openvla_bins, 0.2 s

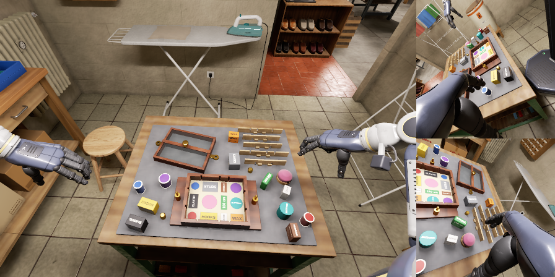R 330 70 592, 0 67 74, -71 -53 47, 96, tips 15 -12 123, 23 106 124, 6 106 125, -10 40 69, -21 38 65. L -397 116 550, 0 67 74, -100 5 -5, 96, tips 15 12 123, 21 -106 124, 4 -106 125, -13 -107 122, -28 -104 102. Base. Camera 697, 0 -67 -74

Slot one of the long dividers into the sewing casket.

127 128 129 128 128 128 255 128 131 129 129 122 129 128 125 128 128 128 125 128 128 125 128 128 128 128 128 128 255 128 128 128 128 128 128 128 128 128 128 128 128 128 128 128 128 128 128
